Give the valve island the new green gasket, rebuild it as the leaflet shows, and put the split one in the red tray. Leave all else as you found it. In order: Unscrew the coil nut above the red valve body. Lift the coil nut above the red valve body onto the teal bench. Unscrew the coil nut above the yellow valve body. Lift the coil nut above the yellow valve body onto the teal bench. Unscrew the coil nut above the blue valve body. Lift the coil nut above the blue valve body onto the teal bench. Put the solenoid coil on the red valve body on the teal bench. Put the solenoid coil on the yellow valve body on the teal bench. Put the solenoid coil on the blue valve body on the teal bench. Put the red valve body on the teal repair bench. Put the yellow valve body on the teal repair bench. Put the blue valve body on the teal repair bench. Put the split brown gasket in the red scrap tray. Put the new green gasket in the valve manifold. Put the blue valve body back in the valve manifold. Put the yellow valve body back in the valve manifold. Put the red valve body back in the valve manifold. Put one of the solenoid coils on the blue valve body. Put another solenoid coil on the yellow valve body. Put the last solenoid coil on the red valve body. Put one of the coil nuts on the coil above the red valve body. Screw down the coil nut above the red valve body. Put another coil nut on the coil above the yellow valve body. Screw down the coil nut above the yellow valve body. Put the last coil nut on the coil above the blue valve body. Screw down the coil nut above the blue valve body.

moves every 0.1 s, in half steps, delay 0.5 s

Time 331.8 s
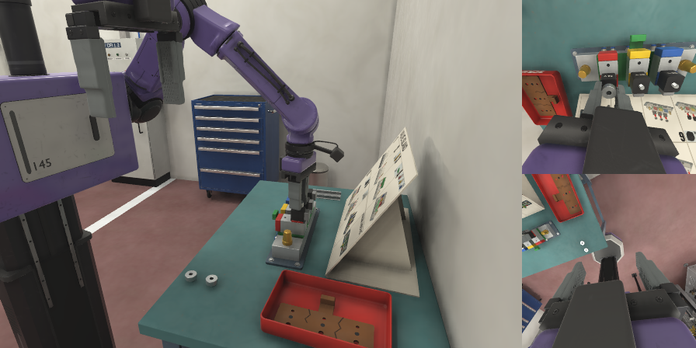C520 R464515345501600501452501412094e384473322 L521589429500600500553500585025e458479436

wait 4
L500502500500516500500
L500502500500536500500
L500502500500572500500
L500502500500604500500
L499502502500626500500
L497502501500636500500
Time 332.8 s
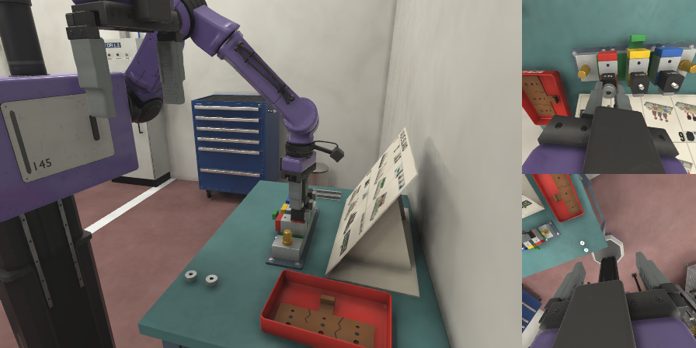C520 R464514345501600501452501412094e384473322 L521589429500600500554500584025e458479436

L497502501500638500500
L498502499500640500500
L498502499499640502500e527496563
L498502499499640502500
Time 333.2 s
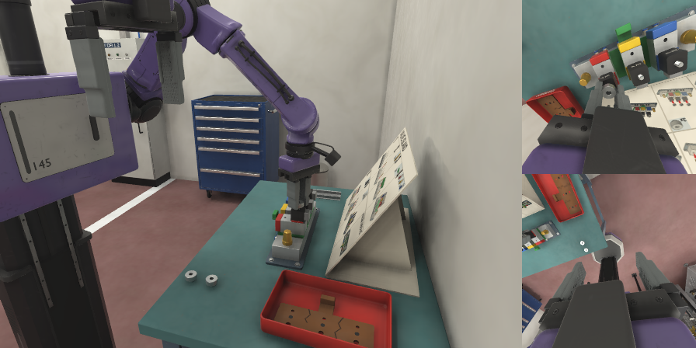C520 R464514345501600501452501412094e384473322 L521589429500600501589500546025e460478441

L497502501499638502500
L496502500499638502500
L496502500499638502500
L496502500499640502500e526516568
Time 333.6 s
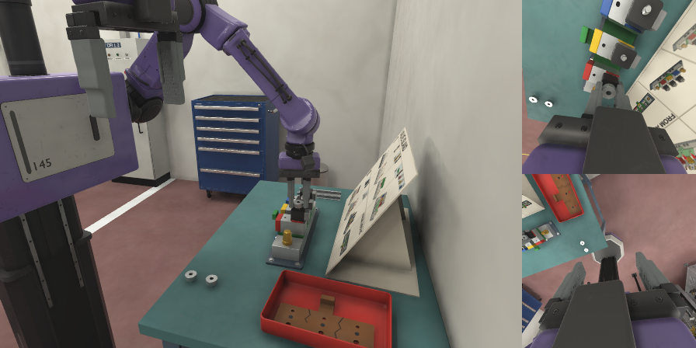C520 R464515345501600501452501412094e384473322 L521589429501600501595499468025e463476449

L496502500501640503500
L496502500501640503500
L496502500502640501500
L496502500500640500500e525532567
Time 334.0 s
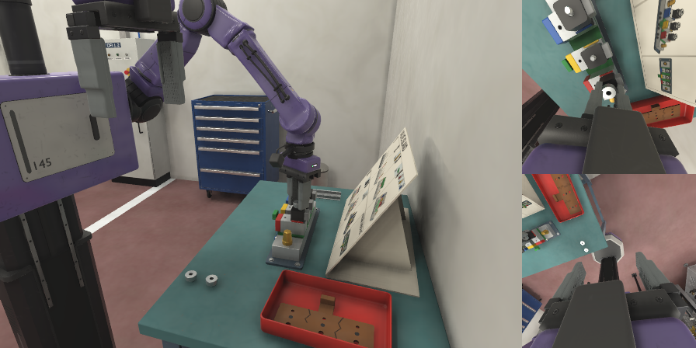C520 R464515345501600501452501412094e384473322 L521589428501600500553499415025e467476457

L497502501499640502500
L497502501499638502500
L497502501502638501500
L498502499502638501500e521542553
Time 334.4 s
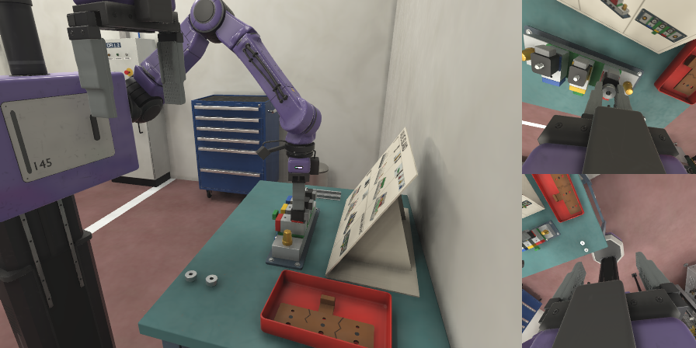C520 R464515345501600501452501412094e384473322 L521589429501600500475500403025e471479467

L497502501500640500500
L497502501499640502500
L497502501499640502500
L497502501500640500500e512546539
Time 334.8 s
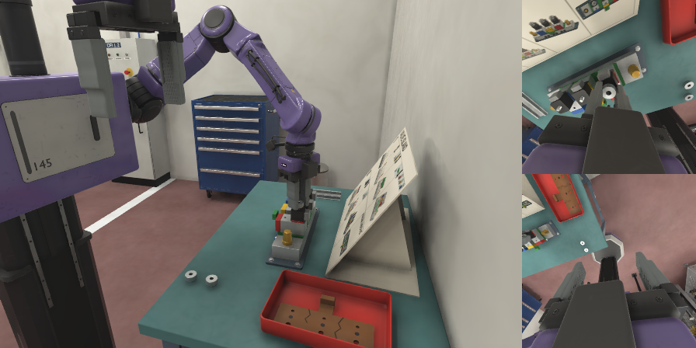C520 R464515345501600501452501412094e384473322 L521589429500600499409500460025e475485480

L498502499500640500500
L498502499500638500500
L498502499500638500500
L500502500500640500500e509540525
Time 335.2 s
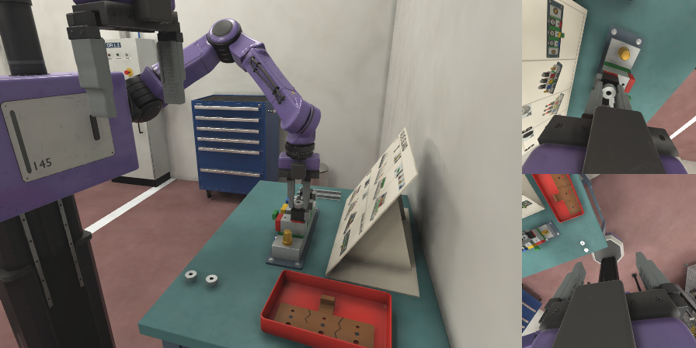C520 R464515345501600501452501412094e384473322 L521589429500600500408500538025e478492488

L500500500500640500500
L500500500500640500500
L500500500500640500500
L500500500500632500500e505532516
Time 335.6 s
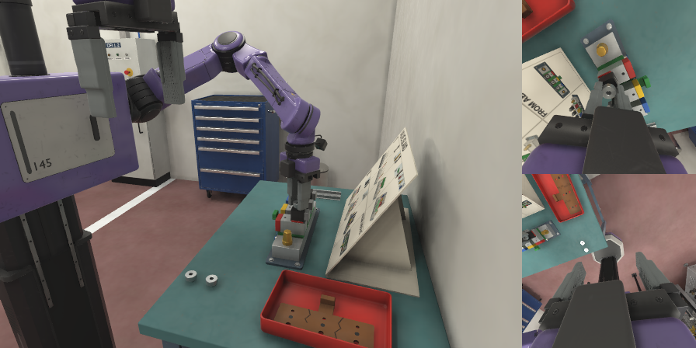C520 R464514345501600501452501412094e384473322 L521589429500600500454500589025e479497492

L500500500500594500500
L500500500500552500500
hold
hold
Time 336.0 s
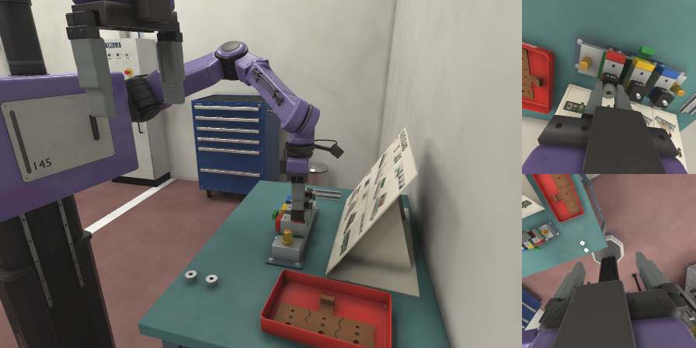C520 R464514345501600501452501412094e384473322 L521589429500600500541500591025e481504496

hold
hold
hold
L500500500500500500514
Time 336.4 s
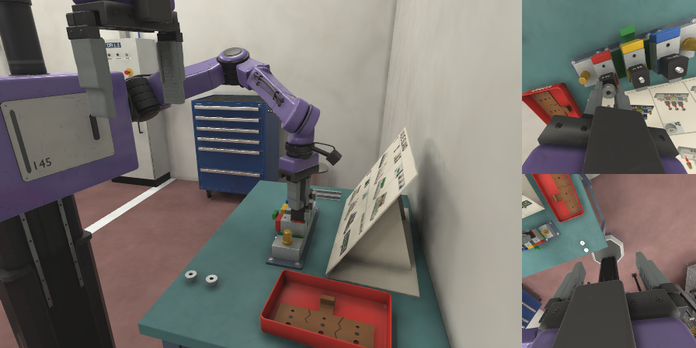C520 R464514345501600501452501412094e384473322 L521589429500600500574500567025e481507498

L500498500500500500509
L500498500502492501500
L500500500502454501500
L500500500500410500500
L500500500500378500500e497476489
L498500499500364500500
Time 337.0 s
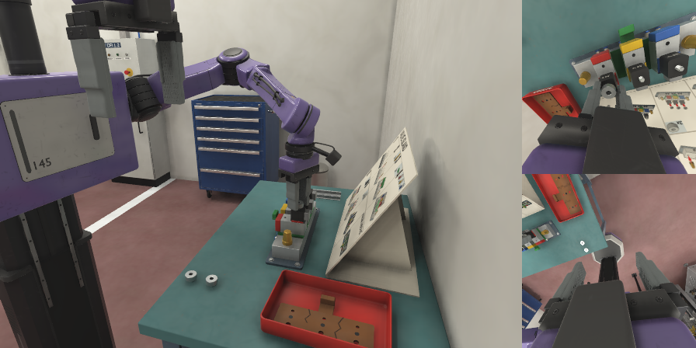C520 R464515345501600501452501412094e384473322 L521589429500600500575500566039e481508498

L499500502500358500500
L500500500500356500500
L500500500500356500500e492466477
L500498500500358500500
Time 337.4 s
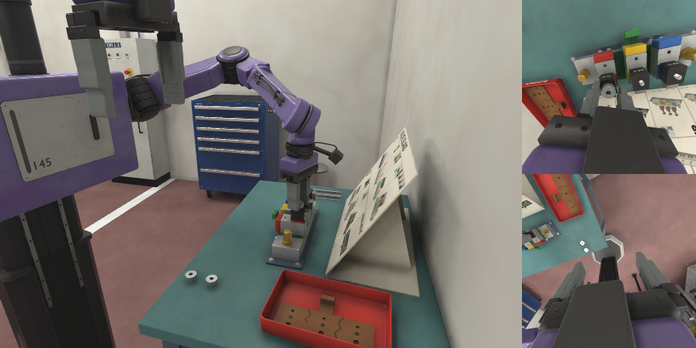C520 R464515345501600501452501412094e384473322 L522589429500600500559500581034e481506497

L500498500500358500500
L499498502502358501500e491460467
L497500501502358501500
L498500499500358500500
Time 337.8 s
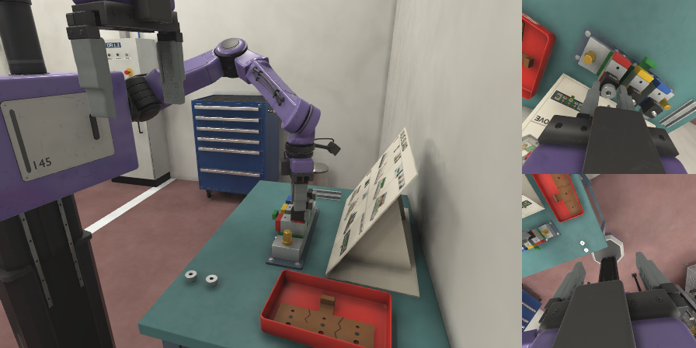C520 R464514345501600501452501412094e384473322 L521589429500600500484500599034e480501494

L498500499500358500500
L500498500500358500500e484460452
L500498500500358500500
L500498500500358500500
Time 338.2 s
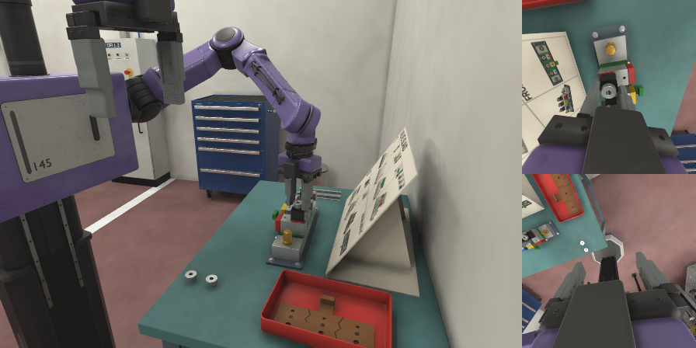C520 R464514345501600501452501412094e384473322 L521589429500600500417500555034e478494489

L500500500500358500500e481466444
L500500500500358500500
L500500500500358500500
L502498501500358500500
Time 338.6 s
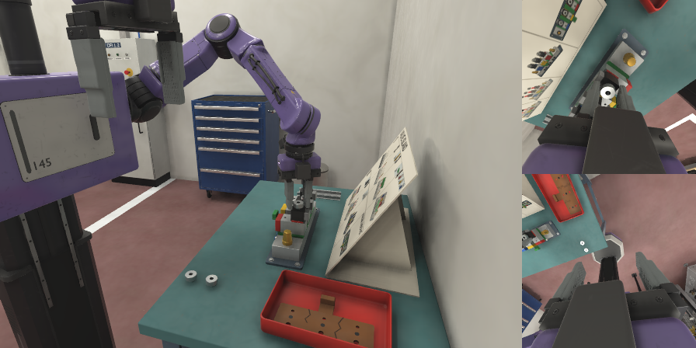C520 R464515345501600501452501412094e384473322 L520589429500600500403500477034e476487482

L502498501500358500500e477480439
L500498500500358500500
L500500500500358500500
L500500500500358500500
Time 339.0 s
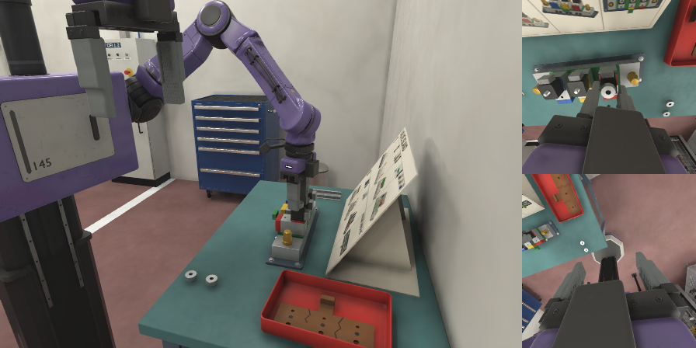C520 R464514345501600501452501412094e384473322 L520589429500600500450500413034e473481473

L500500500500358500500
L500500500500358500500e477498443
L500500500500358500500
L500500500500358500500
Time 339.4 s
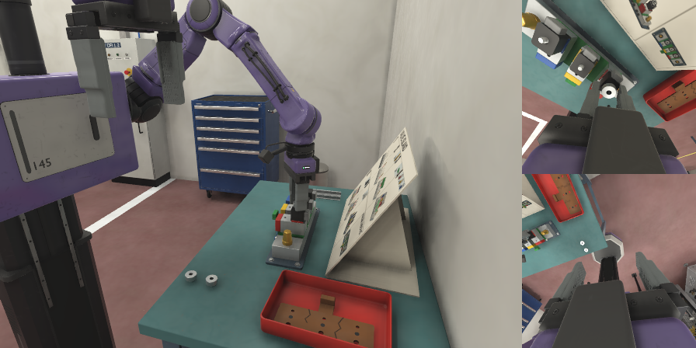C520 R464515345501600501452501412094e384473322 L521589428500600500539500408034e468477459

L500500500500358500500
L501500498501358498500
L501500498501358498500
L500498500500366500500
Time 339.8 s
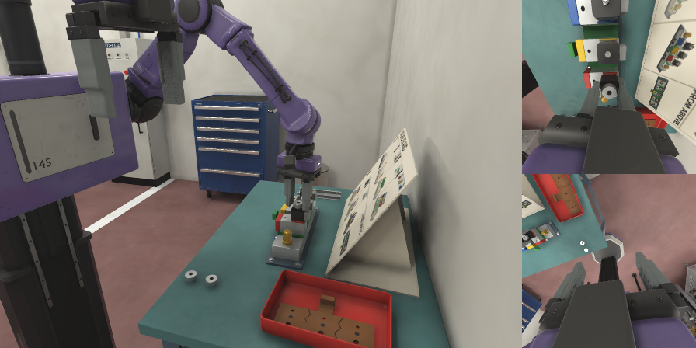C520 R464515345501600501452501412094e384473322 L521589428500600500590500457034e465476451

L500498500500404500500
L500498500500448500500
L500500500
hold
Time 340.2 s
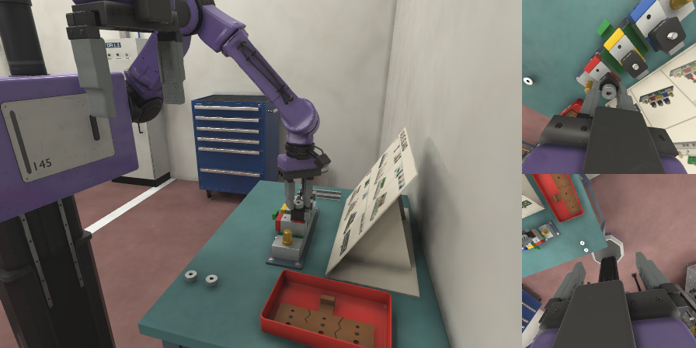C520 R464514345501600501452501412094e384473322 L521589429500600500593500537034e461477442

hold
hold
L500500500500500500493
hold
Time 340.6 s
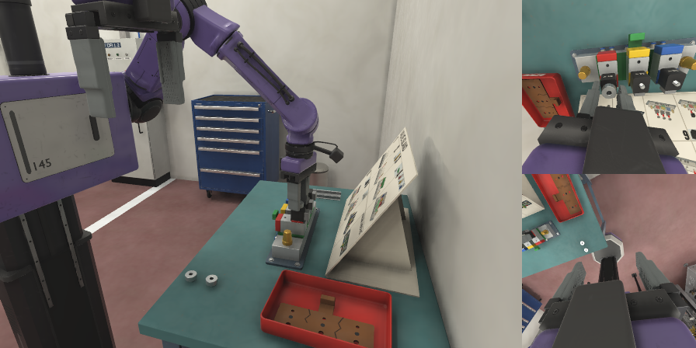C520 R464515345501600501452501412094e384473322 L521589429500600500555500583034e458479435

hold
L500500500500500500493
hold
hold
hold
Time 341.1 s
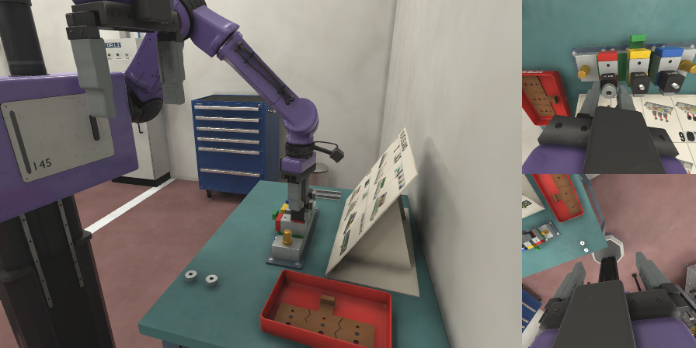C520 R464515345501600501452501412094e384473322 L521589429500600500553500585031e458479435

L500500500500500500493
L500500500500500500504
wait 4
L498502499500516500500
L498502499500536500500
L498504499500572500500
L498504499500604500500e519488543
L497504501500628500500
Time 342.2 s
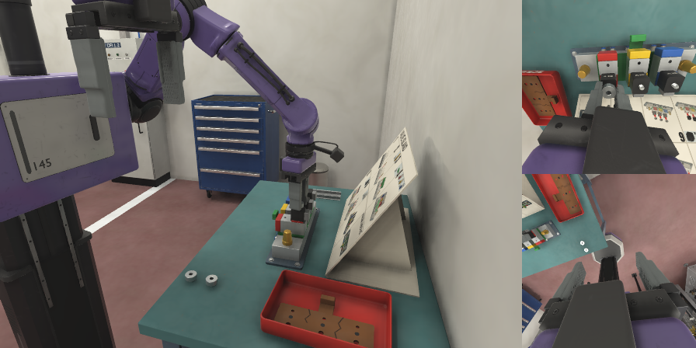C520 R464514345501600501452501412094e384473322 L521589429500600500553500585025e458479435

L497504501500638500500
L497504501499640502500
L497504501499640502500
L498504499499640502500
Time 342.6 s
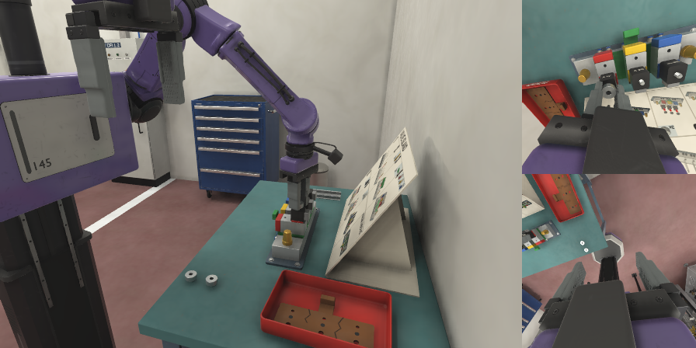C520 R464514345501600501452501412094e384473322 L521589429500600501572500569025e459479437

L498502499499642502500
L498502499499642502500
L498502499499642502500e528508569
L498502499501640503500
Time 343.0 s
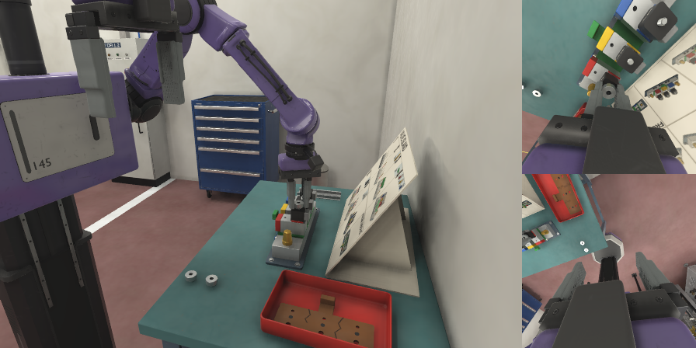C520 R464515345501600501452501412094e384473322 L521589428501600501599499489025e463476447

L498502499501640503500
L497502501499640502500
L497502501499640502500e525524569
L497502501500640500500
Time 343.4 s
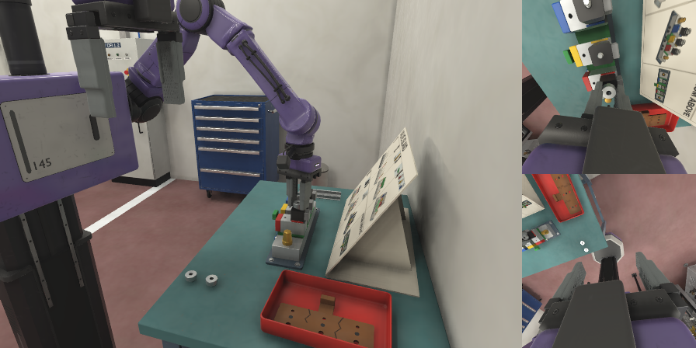C520 R464515345501600501452501412094e384473322 L521589428501600500569499427025e466476454

L497502501500642500500
L497502501500642500500e526536565
L497502501500642500500
L497502501499640502500
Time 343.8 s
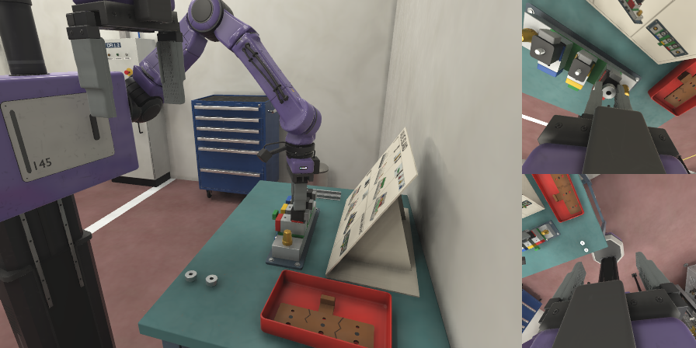C520 R464515345501600501452501412094e384473322 L521589429501600500495500400025e470478465

L497502501499640502500
L497502501500640500500e517546551
L497502501500640500500
L497502501500640500500
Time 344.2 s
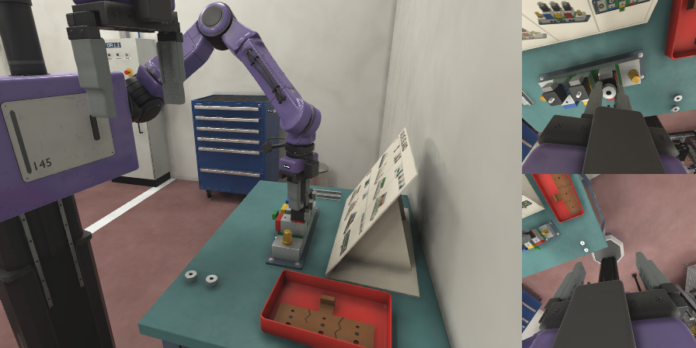C520 R464514345501600501452501412094e384473322 L521589429500600500425500434025e474482475

L497502501500640500500e512546539
L497502501500640500500
L497500501500640500500
L497500501500642500500e509542528
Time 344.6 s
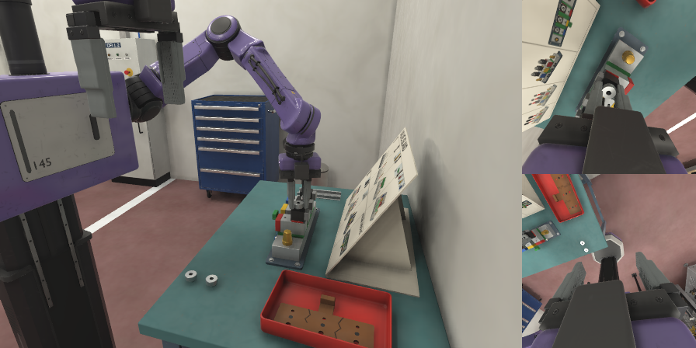C520 R464515345501600501452501412094e384473322 L521589429500600500400500508025e477489484

L497500501500642500500
L497500501502640501500
L497500501502640501500
L498500499500640500500e506536517
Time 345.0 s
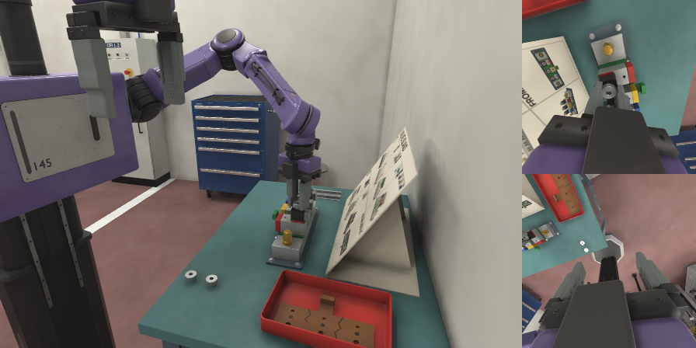C520 R464515345501600501452501412094e384473322 L521589429500600500444500583025e479498492

L498500499500632500500
L498500499500594500500
L498500499500552500500
hold
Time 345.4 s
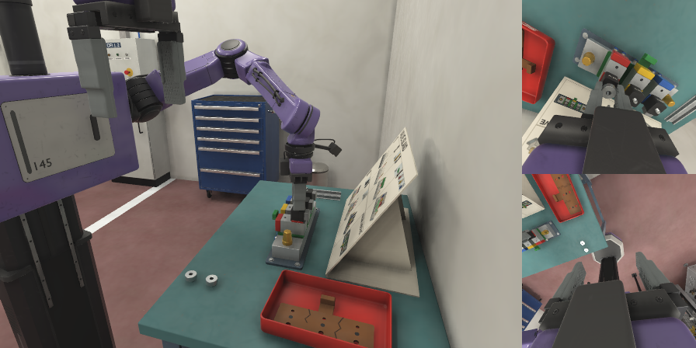C520 R464515345501600501452501412094e384473322 L521589429500600500522500598025e480503496

hold
hold
hold
hold
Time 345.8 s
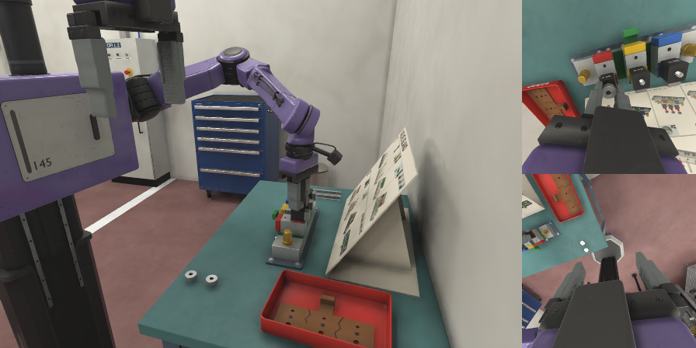C520 R464514345501600501452501412094e384473322 L521589429500600500571500570025e481507497

L497500501500500500515
L497500501500500500509
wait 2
L500500500500492500500
L500500500500456500500
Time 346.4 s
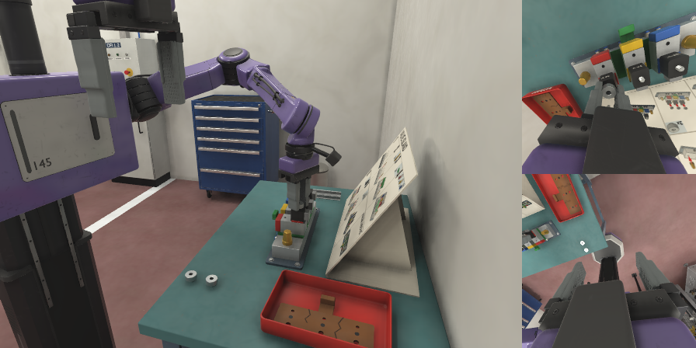C520 R464515345501600501452501412094e384473322 L521589429500600500575500566025e481508498

L500498500500414500500
L500498500500384500500e498478487
L500498500500370500500
L500500500500366500500
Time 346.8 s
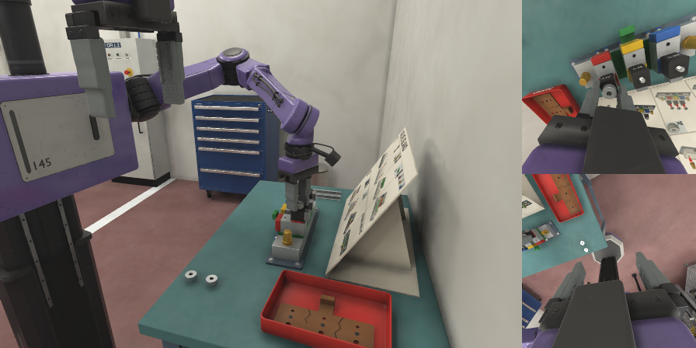C520 R464514345501600501452501412094e384473322 L521589429500600500575500566034e481508498

L501500498500364500500e496470479
L500500500500364500500
L500500500500364500500
L500500500500364500500
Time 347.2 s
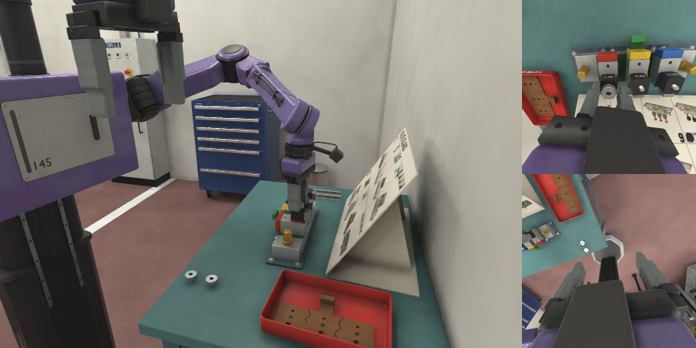C520 R464515345501600501452501412094e384473322 L521589429500600500545500589034e481505497

L500500500500366500500e492464470
L500500500500366500500
L500498500500364500500
L500498500500364500500e488460461
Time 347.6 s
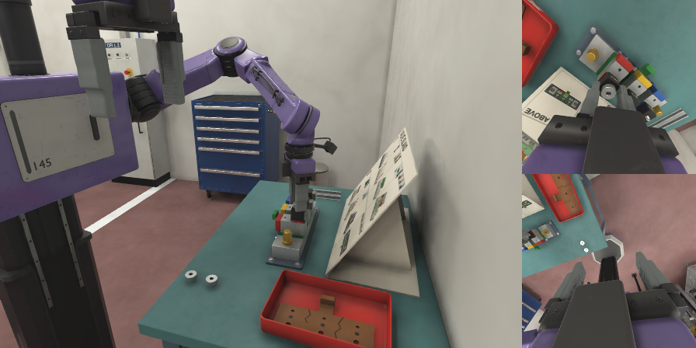C520 R464515345501600501452501412094e384473322 L521590429500600500460500592034e480499493

L500498500500364500500
L500500500500366500500
L500500500500364500500
L500500500500364500500e483466449
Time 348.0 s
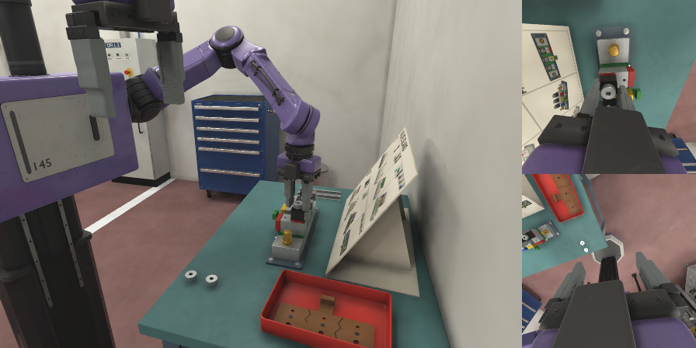C520 R464515345501600501452501412094e384473322 L521590429500600500412500547034e478494489

L500500500500364500500
L500498500500366500500
L500500500500366500500
L500498500500366500500
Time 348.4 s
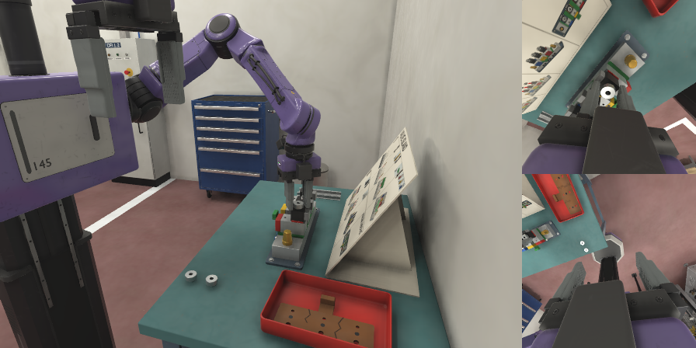C520 R464514345501600501452501412094e384473322 L520590429500600500404500471034e476487482

L500500500500364500500e478480444
L502498501500364500500
L502498501498364499500
L500498500500366500500
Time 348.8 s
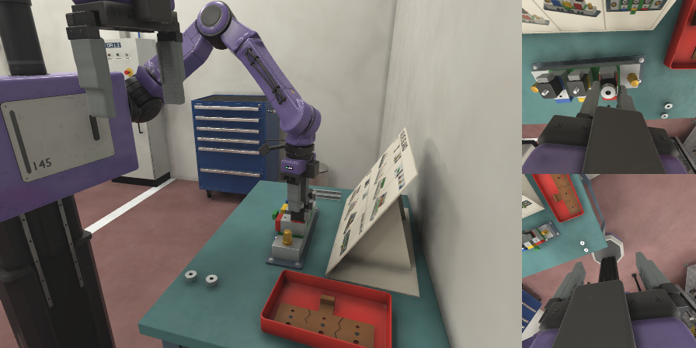C520 R464515345501600501452501412094e384473322 L520590429500600500453500412034e473481472

L500500500500366500500
L500500500500366500500
L500500500500366500500e479500447
L500500500500366500500
